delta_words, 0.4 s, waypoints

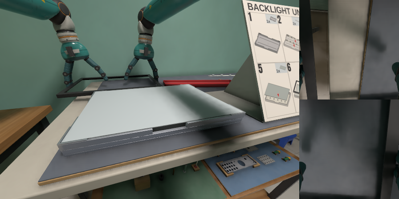R -38 118 481, -12 99 -4, 96 13 24, 126, tips 0 -75 145, 12 74 147, -12 73 147. L -268 117 424, 14 99 3, 96 -14 25, 126, tips 0 75 146, 12 -73 147, -12 -74 147. Base. Head -14 26. Camera 980, 0 44 90, 100 0 0

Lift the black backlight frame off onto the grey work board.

R left 3 down 13 near 2 tipaway 0 close 9t500500500i500494502m500495502 L right 3 down 12 tipaway 0 close 10t500500500i500505502m500507502
